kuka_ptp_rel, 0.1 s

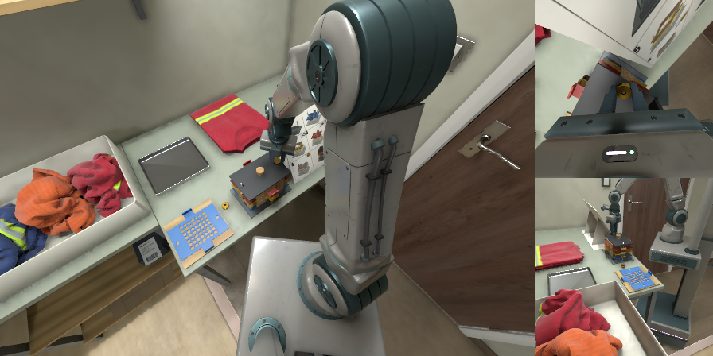R joints -35 18 -12 123 6 39 26, 431 165 134, 1 0 -100, -14 -99 0, 25. Torso joints 505. Base. Head 6 57. Camera -7 157 703, 54 5 -84, 10 -100 0

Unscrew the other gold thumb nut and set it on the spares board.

PTP_REL {A1 0.88, A2 -0.02, A3 1.19, A4 -0.05, A5 -0.67, A6 0.01, A7 -4.88}
GRIP(0.0)
